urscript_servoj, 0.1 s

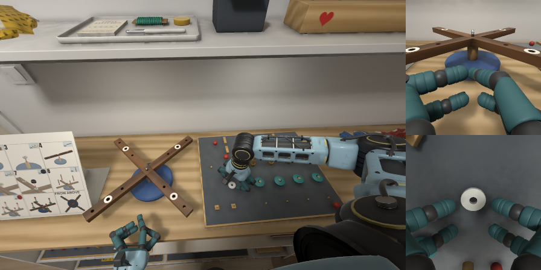R joints 44 68 -72 115 64 -74 23, 377 -286 10, 0 0 -100, 91 41 0, 36, tips 19 -26 110, 19 26 111, -19 26 111, -19 -26 111. L joints -47 5 -19 118 -11 15 90, 360 73 79, 94 -35 -4, -35 -94 0, 0, tips 1 0 132, 19 -13 105, -19 -13 106, -19 13 105. Torso joints 724. Base. Head -24 46. Camera 125 -34 626, 64 -28 -72, -41 -91 0
servoj([0.7620, 1.1937, -1.2596, 2.0087, 1.1118, -1.2929, 0.4069]) # right
rq_move(174) # right
set_thumb([0.019, -0.026, 0.110]) # right
set_index([0.019, 0.026, 0.111]) # right
set_middle([-0.019, 0.026, 0.111]) # right
set_ring([-0.019, -0.026, 0.111]) # right
servoj([-0.8127, 0.0914, -0.3311, 2.0641, -0.1946, 0.2660, 1.5768]) # left
rq_move(255) # left
set_thumb([0.001, 0.000, 0.132]) # left
set_index([0.019, -0.013, 0.105]) # left
set_middle([-0.019, -0.013, 0.106]) # left
set_ring([-0.019, 0.013, 0.105]) # left
set_torso([0.724])
set_base([0.000, 0.000, 0.0000])
set_head([-0.4197, 0.7991])

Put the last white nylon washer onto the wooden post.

servoj([0.7597, 1.1940, -1.2611, 2.0087, 1.1087, -1.2888, 0.4076]) # right
set_thumb([0.018, -0.026, 0.110]) # right
set_index([0.019, 0.025, 0.111]) # right
set_middle([-0.019, 0.027, 0.110]) # right
set_ring([-0.019, -0.026, 0.110]) # right
set_thumb([0.001, -0.001, 0.132]) # left
set_ring([-0.019, 0.013, 0.106]) # left
set_base([0.000, 0.000, 0.0001])
